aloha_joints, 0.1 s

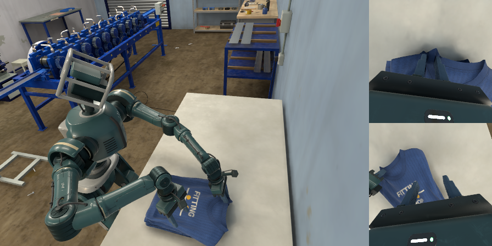R joints 104 55 -100 104 -93 80 -110, 507 -260 1015, 26 0 -97, -34 -94 -9, 60. L joints 82 -12 -98 30 76 -65 -134, 651 -33 875, 35 1 -94, 0 -100 -1, 22. Torso joints 395. Base. Camera 718 -745 1817, -26 77 -58, 96 27 -7
[1.425, -0.206, -1.717, 0.517, 1.335, -1.141, -2.333, 0.20, 1.819, 0.955, -1.746, 1.812, -1.621, 1.395, -1.919, 0.55, 0.395, 0.000, 0.000, 0.000]

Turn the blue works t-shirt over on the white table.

[1.417, -0.226, -1.714, 0.475, 1.342, -1.142, -2.357, 0.13, 1.818, 0.954, -1.746, 1.810, -1.621, 1.395, -1.920, 0.55, 0.395, 0.000, 0.000, 0.000]
